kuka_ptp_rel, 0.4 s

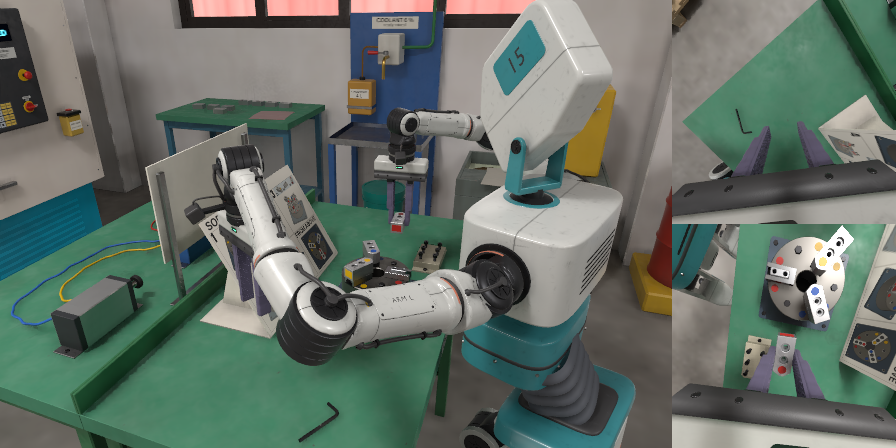R joints 111 25 -86 95 110 -101 -42, 428 -82 161, 0 0 -100, 91 41 0, 31. L joints 136 74 -107 97 106 -115 -75, 380 440 198, 0 0 -100, 99 -16 0, 50. Torso joints 279. Base. Camera -234 885 697, 61 -67 -42, -74 -67 -2

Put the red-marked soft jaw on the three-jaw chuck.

R: PTP_REL {A1 2.33, A2 -9.32, A3 3.75, A4 -1.89, A5 3.67, A6 -1.46, A7 -34.36}
R: GRIP(0.2)
L: PTP_REL {A1 -0.15, A2 0.06, A3 -0.08, A4 0.11, A5 -0.08, A6 0.20, A7 0.01}
SET_torso({t1 1.4})
